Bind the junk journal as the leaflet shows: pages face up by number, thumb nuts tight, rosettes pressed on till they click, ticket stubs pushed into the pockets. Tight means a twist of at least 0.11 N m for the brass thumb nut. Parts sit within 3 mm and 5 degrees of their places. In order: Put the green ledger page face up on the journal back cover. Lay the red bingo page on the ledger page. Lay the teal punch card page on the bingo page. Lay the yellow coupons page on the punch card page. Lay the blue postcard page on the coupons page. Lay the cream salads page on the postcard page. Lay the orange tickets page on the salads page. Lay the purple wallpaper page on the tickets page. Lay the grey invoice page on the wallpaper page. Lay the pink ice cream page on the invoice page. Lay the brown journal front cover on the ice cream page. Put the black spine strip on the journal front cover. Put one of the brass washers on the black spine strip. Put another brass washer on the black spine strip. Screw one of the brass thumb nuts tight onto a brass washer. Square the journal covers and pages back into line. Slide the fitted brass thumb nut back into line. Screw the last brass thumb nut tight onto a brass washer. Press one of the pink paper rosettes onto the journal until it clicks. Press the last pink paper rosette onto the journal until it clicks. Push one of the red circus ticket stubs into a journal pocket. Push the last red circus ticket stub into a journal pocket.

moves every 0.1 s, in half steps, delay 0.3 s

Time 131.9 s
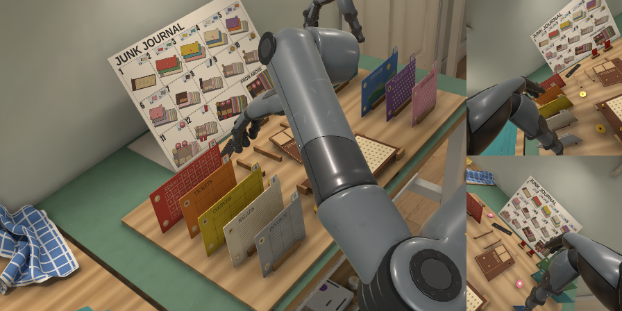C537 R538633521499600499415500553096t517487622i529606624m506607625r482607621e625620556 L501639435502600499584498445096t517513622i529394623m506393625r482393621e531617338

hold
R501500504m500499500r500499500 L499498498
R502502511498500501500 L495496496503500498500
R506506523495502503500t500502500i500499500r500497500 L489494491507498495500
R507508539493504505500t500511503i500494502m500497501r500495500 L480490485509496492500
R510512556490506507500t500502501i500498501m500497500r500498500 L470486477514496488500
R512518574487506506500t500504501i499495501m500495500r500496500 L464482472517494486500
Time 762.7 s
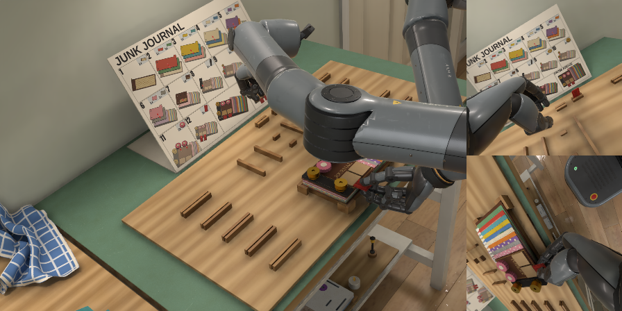C537 R543684452409515538518598503004t517536623i524557625m506556625r486542557e582605502 L496663514514598511572498430020t516471624i525435625m506434624r487460567e523609404

R503498498r500499504
R505498497r500499503
R505500497
R503500498r500500501
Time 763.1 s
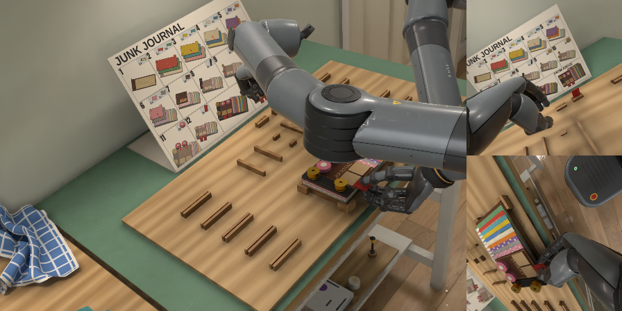C537 R544684452409515538518598503008t517535623i525559625m506559625r487541564e582605502 L496663514514598511572498430020t516471624i525435625m506434624r487460567e523609404

hold
hold
Rt500504500i499494500m500494500
hold
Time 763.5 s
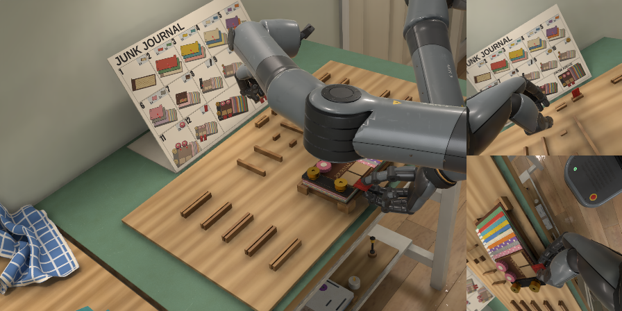C537 R544684451409515538518598503009t517534623i525560625m506560625r487540566e582605502 L496663514514598511572498430020t516471624i525435625m506434624r487460567e523609404

Rt500504500i499493499
Rt500504500m500496499
Rt500502500i500498499
Rt501504499i500497499m500498499
Rt501509497i500494498m500496498r500500497
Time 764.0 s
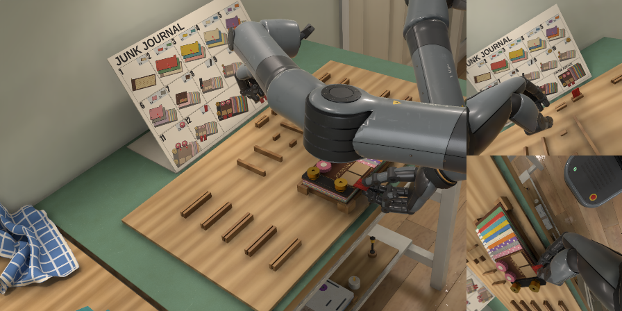C537 R544684451409515538518598503000t517538624i524554625m506553625r487540566e582605502 L496663514514598511572498430020t516471624i525435625m506434624r487460567e523609404

Rt502512495i499492497m500495497
Rr500500497
Rt501512495i499492497m500494497r500500497
Rt501512496r500500497
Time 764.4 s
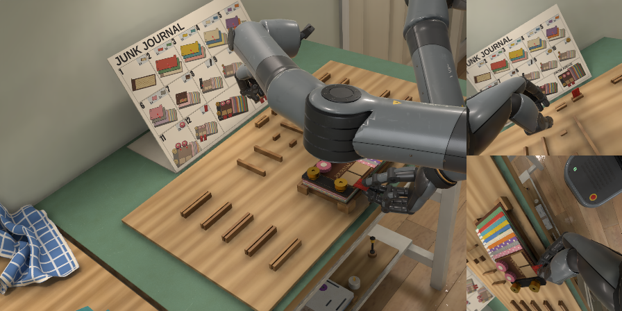C537 R544684451409515538518598503000t517539623i524553625m506552624r487541564e582605502 L496663514514598511572498430020t516471624i525435625m506434624r487460567e523609404

R498500501r500500497
R497500502m500495498r500500497
R495500503
R495500503r500501497
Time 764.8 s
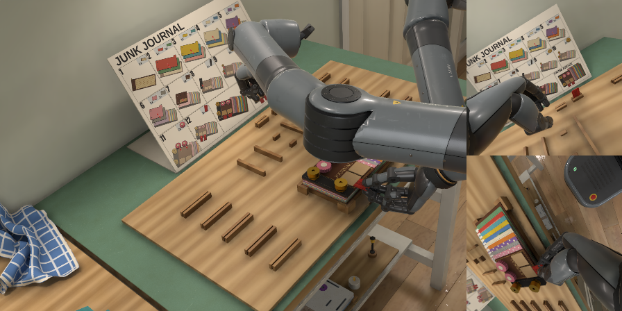C537 R544684451409515538518598503000t517539623i524553625m506552624r487541561e582605502 L496663514514598511572498430020t516471624i525435625m506434624r487460567e523609404

R498498504
R498498504
R497500502r500501499
R497500502
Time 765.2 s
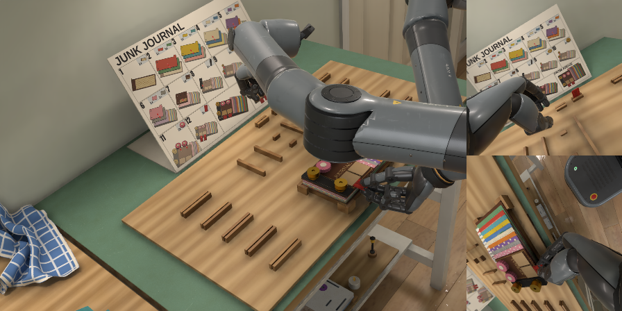C537 R543684452409515538518598503000t517539623i524553625m506552624r487541557e583605502 L496663514514598511572498430020t516471624i525435625m506434624r487460567e523609404

hold
hold
Rt501510497i500494498m500496498r500501500
R498500501t501508498i500495499m500497499
R500500500t501506498
